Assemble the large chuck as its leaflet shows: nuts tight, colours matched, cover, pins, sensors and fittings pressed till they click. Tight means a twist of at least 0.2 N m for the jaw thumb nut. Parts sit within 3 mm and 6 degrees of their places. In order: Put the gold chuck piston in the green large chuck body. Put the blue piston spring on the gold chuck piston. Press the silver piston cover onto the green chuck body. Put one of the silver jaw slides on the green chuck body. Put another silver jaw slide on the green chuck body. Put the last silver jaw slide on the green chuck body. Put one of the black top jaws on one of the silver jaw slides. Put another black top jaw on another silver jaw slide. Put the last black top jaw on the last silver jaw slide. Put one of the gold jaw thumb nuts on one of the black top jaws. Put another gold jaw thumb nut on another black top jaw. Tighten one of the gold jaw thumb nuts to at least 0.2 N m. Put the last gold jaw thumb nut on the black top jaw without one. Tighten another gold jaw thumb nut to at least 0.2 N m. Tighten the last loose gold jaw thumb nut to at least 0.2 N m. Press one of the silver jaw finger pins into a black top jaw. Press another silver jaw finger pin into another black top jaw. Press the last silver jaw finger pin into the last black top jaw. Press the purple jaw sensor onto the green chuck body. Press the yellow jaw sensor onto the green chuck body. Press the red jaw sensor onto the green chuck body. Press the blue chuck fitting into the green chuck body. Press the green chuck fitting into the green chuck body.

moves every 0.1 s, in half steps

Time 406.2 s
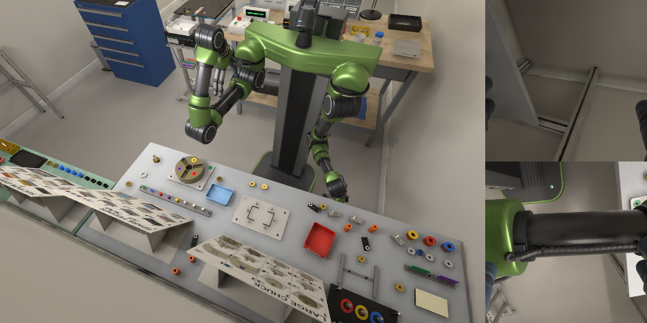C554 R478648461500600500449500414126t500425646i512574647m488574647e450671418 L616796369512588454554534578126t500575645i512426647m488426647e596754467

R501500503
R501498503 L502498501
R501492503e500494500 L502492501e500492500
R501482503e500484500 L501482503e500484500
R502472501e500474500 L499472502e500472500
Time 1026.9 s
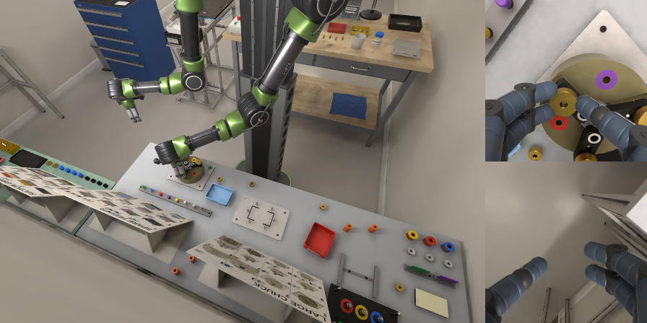C554 R350709482501600500533500406034t500474646i512525647m488525646e441648476 L421714395500600499478500598016t500517645i512483646m488483646e505638406

L504496502500550500500
L504498502500550500500
L504498502501550498500
L504498500501550498500
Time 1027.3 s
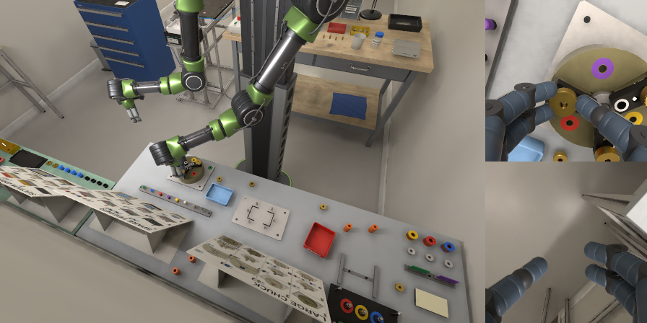C554 R350709482501600500533500406034t500474646i512525647m488525646e441648476 L421714395499600500507500600016t500517645i512483646m488483646e499634405

L504496500500550500500
L504498500500550500500
L504496502500550500500
L504496502500552500500
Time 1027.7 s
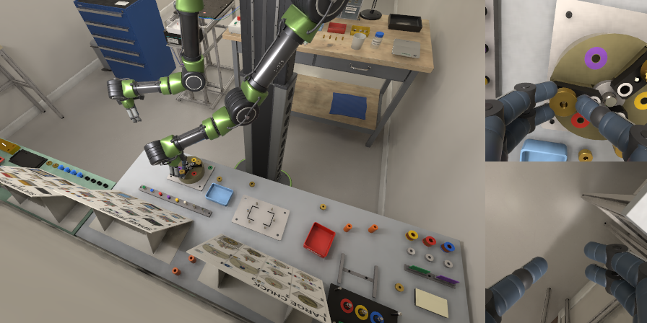C554 R350709482501600500533500406034t500474646i512525647m488525646e441648476 L421714395499600500535500594016t500517645i512483646m488483646e494631404

L504498502500552500500
L504498500500550500500
L504498500500550500500
L504498500500550500500
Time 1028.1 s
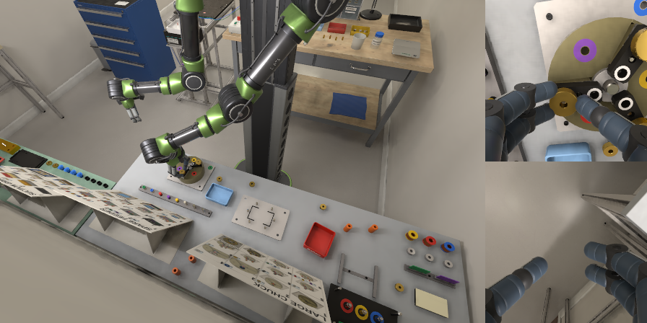C554 R350709482501600500533500406034t500474646i512525647m488525646e441648476 L421714395499600500561500579016t500517645i512484646m488484646e489627404

L504496502498552499500
L504496502498550499500
L504496500498550499500
L504498500500550500500
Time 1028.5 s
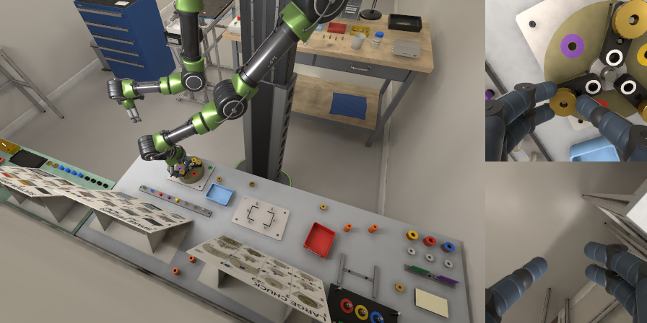C554 R350709482501600500533500406034t500474646i512525647m488525646e441648476 L422714395499600500581501558016t500517645i512484646m488483646e485624405

L504496500500552500500
L504496500500552500500
L504498500500550500500
L504498502500550500500
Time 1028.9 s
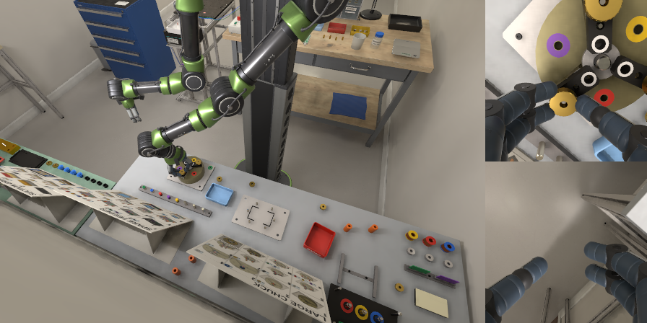C554 R350709482501600500533500406034t500474646i512525647m488525646e441648476 L422714395499600500595501532016t500517645i512484646m488483646e482622407

L504496502498550499500
L504496502498550499500
L504496500500550500500
L504496500500552500500
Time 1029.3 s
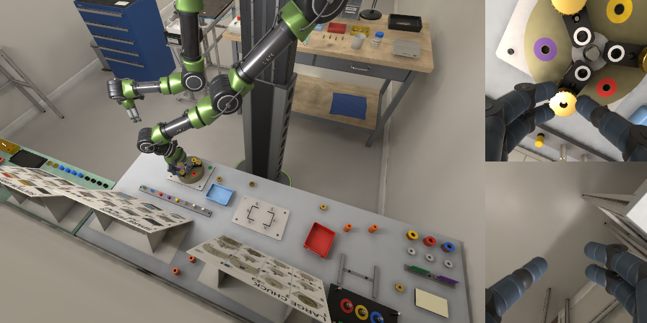C554 R350709482501600500533500406034t500474646i512525647m488525646e441648476 L422714395500600500600500504016t500517645i512484646m488483646e481622409

L504496500500552500500
L504498500497550501500
L504498500499550502500
L504498500499550502500
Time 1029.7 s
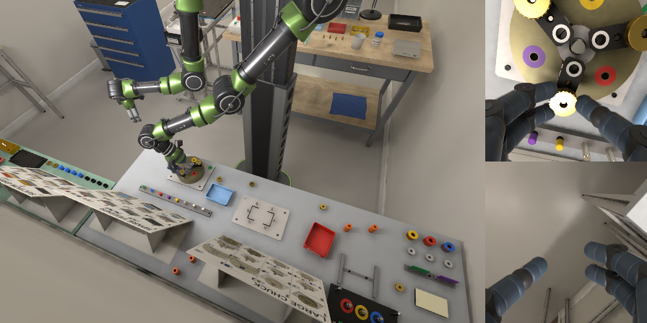C554 R350709482501600500533500406034t500474646i512525647m488525646e441648476 L422714395499600500597501475016t500517645i512484646m488483646e484624411

L503498499500550500500
L503498499498550499500
L503498499498550499500
L504496500500552500500
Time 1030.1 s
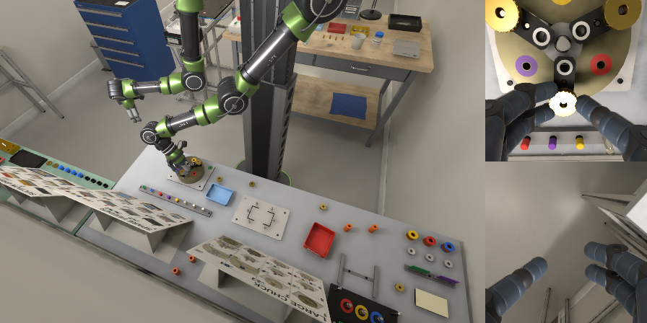C554 R350709482501600500533500406034t500474646i512525647m488525646e441648476 L422714395500600500585500448016t500517645i512484646m488483646e487627414

L504496500500552500500
L504498500499552502500
L504498500499550502500
L504498500499550502500
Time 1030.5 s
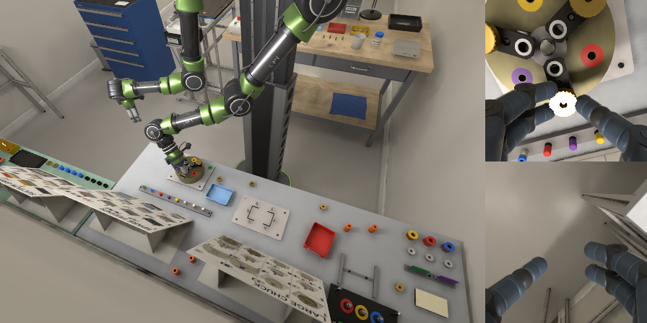C554 R350709482501600500533500406034t500474646i512525647m488525646e441648476 L422714395500600501566501425016t500517645i512484646m488483646e493632416

L502498501498550499500
L502498501498550499500
L502498501500550500500
L503498499499550502500
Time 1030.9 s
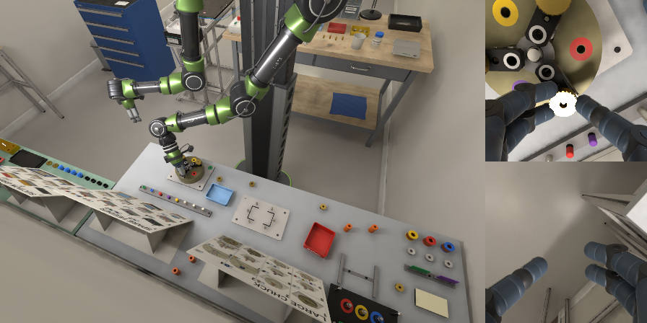C554 R350709482501600500533500406034t500474646i512525647m488525646e441648476 L422714395500600501542500409016t500517645i512484646m488483646e497635417

L503498499499552502500
L504498500499552502500
L503498499499552502500
L502498501500550500500
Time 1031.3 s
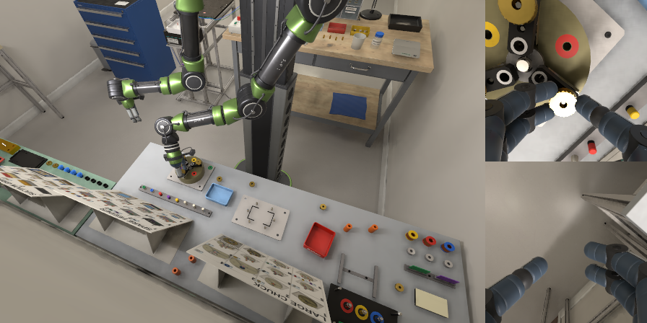C554 R350709482501600500533500406034t500474646i512525647m488525646e441648476 L422714395500600500514501401016t500517645i512484646m488483646e504638418

L502498501500550500500
L502498501500550500500
L502498501499550502500
L502496501499550502500
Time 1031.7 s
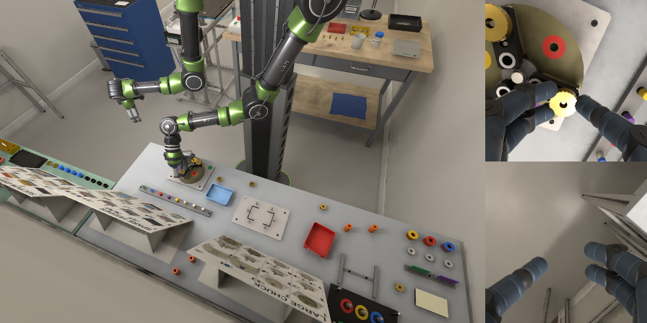C554 R350709482501600500533500406034t500474646i512525647m488525646e441648476 L421714395500600501485501401016t500517645i512484646m488483646e509641418

L503498499499550502500
L503498499499552502500
L503498499499552502500
L502498501500550500500
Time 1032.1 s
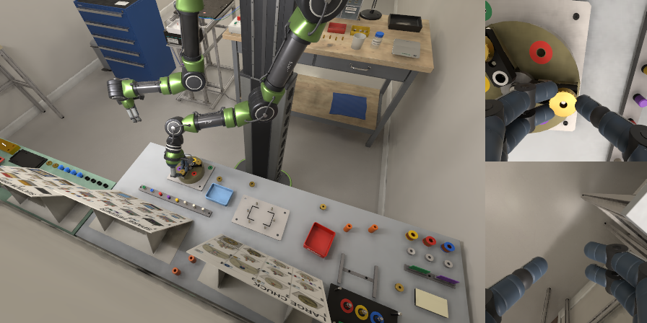C554 R350709482501600500533500406034t500474646i512525647m488525646e441648476 L421714394500600500457500410016t500517645i512484646m488483646e514643418

L502498501500550500500
L502496501500550500500
L502496501501550503500
L502498501501550503500
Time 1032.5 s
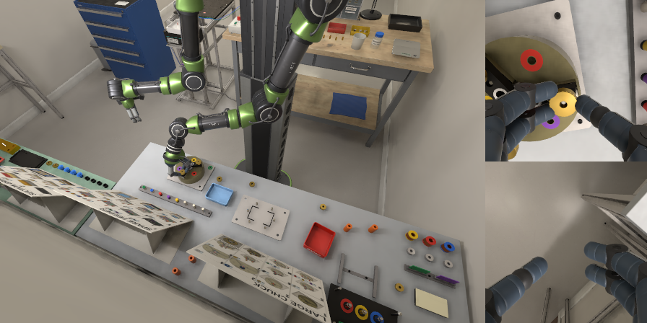C554 R350709482501600500533500406034t500474646i512525647m488525646e441648476 L421714394500600500433500426016t500517645i512484646m488483646e518644418

L502498501499550502500
L502498501500552500500
L502498501500552500500
L502498501500548500500
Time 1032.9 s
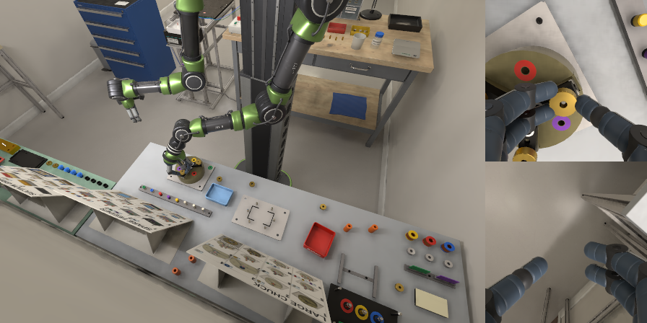C554 R350709482501600500533500406034t500474646i512525647m488525646e441648476 L421714395500600500414500449016t500517645i512484646m488483646e521645417

L502496501499534502500
hold
hold
hold
